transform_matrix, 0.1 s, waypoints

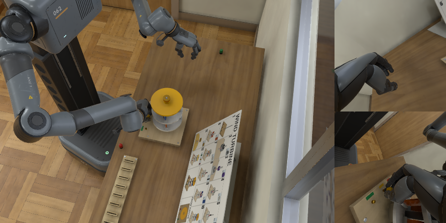R 421 -33 49, 27 29 -92, -67 74 4, 7, tips 17 33 123, 24 56 124, 6 56 124, -13 42 57. L 435 262 156, 3 2 -100, -89 -46 -3, 30, tips 17 -23 124, 26 -70 125, 6 -70 124, -13 -40 67. Base. Camera 904 -566 1337, -29 40 -87, 84 55 -2
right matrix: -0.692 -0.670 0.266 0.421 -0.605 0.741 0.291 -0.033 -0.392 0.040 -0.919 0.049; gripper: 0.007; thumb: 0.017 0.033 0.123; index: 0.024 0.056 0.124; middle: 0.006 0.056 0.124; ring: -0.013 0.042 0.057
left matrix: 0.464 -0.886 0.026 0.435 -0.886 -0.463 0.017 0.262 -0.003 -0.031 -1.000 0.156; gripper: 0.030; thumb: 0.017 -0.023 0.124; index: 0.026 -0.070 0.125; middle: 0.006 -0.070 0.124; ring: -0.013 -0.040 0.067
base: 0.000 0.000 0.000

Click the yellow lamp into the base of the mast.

right matrix: -0.696 -0.666 0.268 0.421 -0.600 0.745 0.291 -0.033 -0.394 0.042 -0.918 0.048; gripper: 0.000; thumb: 0.019 0.046 0.119; index: 0.023 0.049 0.122; middle: 0.006 0.050 0.121; ring: -0.013 0.041 0.057
left matrix: 0.458 -0.889 0.025 0.434 -0.889 -0.457 0.014 0.261 -0.001 -0.029 -1.000 0.156; gripper: 0.029; index: 0.025 -0.070 0.125; ring: -0.013 -0.040 0.066
